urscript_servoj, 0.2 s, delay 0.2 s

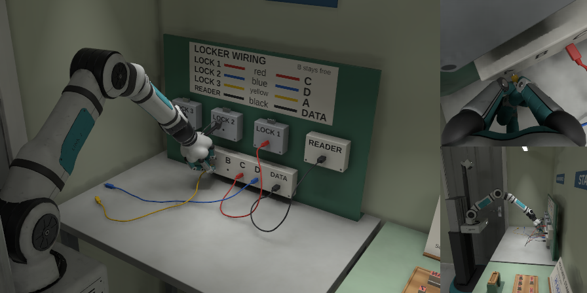R joints -11 48 82 135 -20 45, 827 84 64, 61 -13 -78, -79 -11 -60, 18, tips 0 20 121, -21 6 83, 11 12 143, -12 9 142, 11 14 100. Torso joints 613. Base. Camera -394 -711 788, 77 48 -41, 53 -85 1
servoj([-0.1861, 0.8301, 1.4275, 2.3638, -0.3472, 0.7877])
rq_move(227)
set_thumb([0.000, 0.020, 0.121])
set_index([-0.021, 0.006, 0.083])
set_middle([0.011, 0.012, 0.143])
set_ring([-0.012, 0.009, 0.142])
set_little([0.011, 0.014, 0.100])
set_torso([0.613])
set_base([0.000, 0.000, 0.0000])

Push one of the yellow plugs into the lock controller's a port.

servoj([-0.1862, 0.8319, 1.4248, 2.3583, -0.3451, 0.7927])
rq_move(198)
set_thumb([0.000, 0.027, 0.109])
set_index([-0.020, 0.006, 0.092])
set_middle([0.018, 0.020, 0.142])
set_ring([-0.016, 0.017, 0.141])
set_little([0.017, 0.009, 0.095])
set_base([0.000, 0.000, 0.0001])
